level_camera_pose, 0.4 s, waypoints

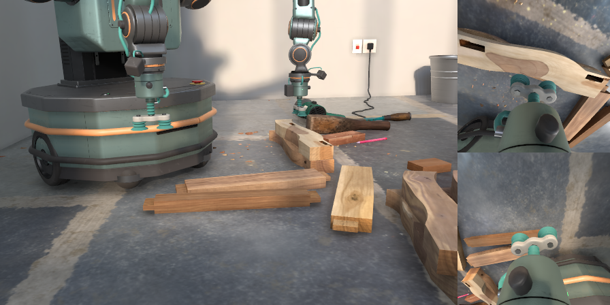R -151 158 786, 0 100 0, -98 0 -19, 40. L 224 237 1348, 0 100 0, 18 0 -98, 40. Camera 378, -1 26 97, 100 3 0
R462540447500600500402500481040 L556559587500600500518500402040

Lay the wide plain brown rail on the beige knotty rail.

R462540446 L545560563500600500471500404040
